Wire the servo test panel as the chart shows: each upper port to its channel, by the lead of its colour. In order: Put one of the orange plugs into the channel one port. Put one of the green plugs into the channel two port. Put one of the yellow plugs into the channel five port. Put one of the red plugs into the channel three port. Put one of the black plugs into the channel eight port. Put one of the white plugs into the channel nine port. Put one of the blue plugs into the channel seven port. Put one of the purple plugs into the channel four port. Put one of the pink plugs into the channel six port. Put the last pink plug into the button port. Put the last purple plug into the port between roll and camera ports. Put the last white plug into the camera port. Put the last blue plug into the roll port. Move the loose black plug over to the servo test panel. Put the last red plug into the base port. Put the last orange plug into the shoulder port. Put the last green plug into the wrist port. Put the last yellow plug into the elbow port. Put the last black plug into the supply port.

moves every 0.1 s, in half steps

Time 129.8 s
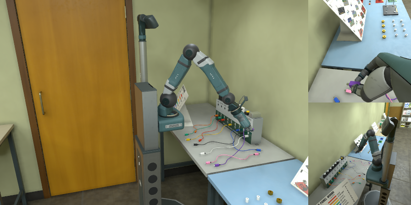C517 R643652597557571541504548412000t515538622i516558624m507545563e553538625

R436418526522518531500
R434422534522516531500
R434430543519516529500
R432438551518516527500
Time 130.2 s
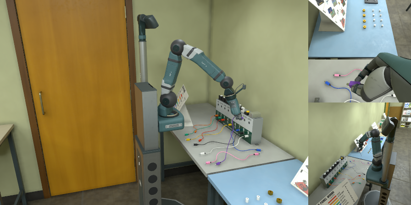C517 R628636604548575545481559422000t515538622i516558624m507545563e536533633

R431452562516512526500
R431464571514508525500
R436476580511504523500
R438488588508502520500
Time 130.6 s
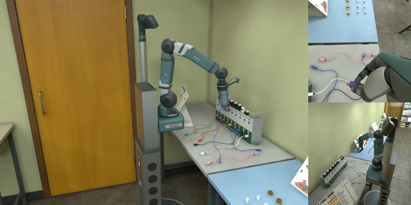C517 R612628619539578549465562430000t515538622i516558624m507545563e522531638

R443498592505498516500
R451504594503494513500
R456510597501490507500
R460516598501486503500
